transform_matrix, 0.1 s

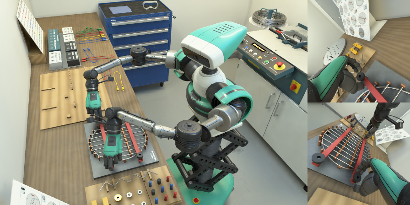R 600 -150 64, 1 -1 -100, 14 99 0, 35, tips 15 23 124, 24 73 126, 6 72 125, -10 40 66, -21 39 59. L 609 173 68, 0 -1 -100, -37 -93 1, 35, tips 15 -23 124, 23 -72 125, 6 -73 125, -10 -40 66, -21 -39 59. Base. Camera 689 890 965, -28 -73 -63, -94 35 1
right matrix: -0.990 0.142 0.006 0.600 0.142 0.990 -0.006 -0.150 -0.007 -0.005 -1.000 0.064; gripper: 0.035; thumb: 0.015 0.023 0.124; index: 0.024 0.073 0.126; middle: 0.006 0.072 0.125; ring: -0.010 0.040 0.066; little: -0.021 0.039 0.059
left matrix: 0.928 -0.372 0.004 0.609 -0.372 -0.928 -0.009 0.173 0.007 0.006 -1.000 0.068; gripper: 0.035; thumb: 0.015 -0.023 0.124; index: 0.023 -0.072 0.125; middle: 0.006 -0.073 0.125; ring: -0.010 -0.040 0.066; little: -0.021 -0.039 0.059
base: 0.000 0.000 0.000

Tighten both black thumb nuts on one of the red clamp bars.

right matrix: -0.952 -0.306 0.008 0.599 -0.306 0.952 -0.002 -0.148 -0.007 -0.005 -1.000 0.065; gripper: 0.024; thumb: 0.015 0.031 0.125; index: 0.024 0.064 0.126; middle: 0.006 0.063 0.126; ring: -0.010 0.040 0.067; little: -0.020 0.039 0.060
left matrix: 0.998 0.064 -0.002 0.608 0.064 -0.998 -0.007 0.173 -0.002 0.007 -1.000 0.066; gripper: 0.023; thumb: 0.015 -0.031 0.124; index: 0.023 -0.063 0.125; middle: 0.006 -0.064 0.125; ring: -0.010 -0.041 0.066; little: -0.021 -0.038 0.059
